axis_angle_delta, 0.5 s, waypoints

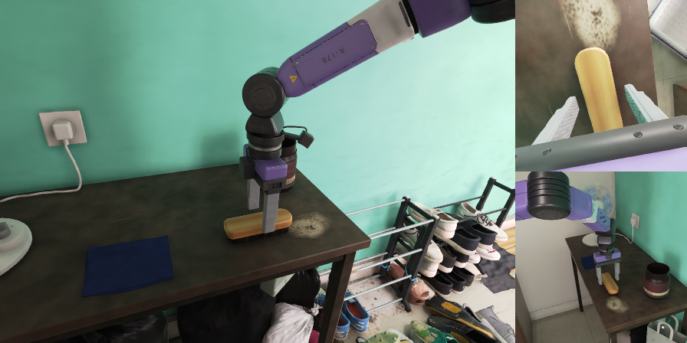R 684 -375 51, 0 0 -100, -71 70 0, 73. Camera 496 119 443, 33 -81 -48, -92 -40 4

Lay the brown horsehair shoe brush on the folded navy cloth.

position: 0.1 0.0 -1.8
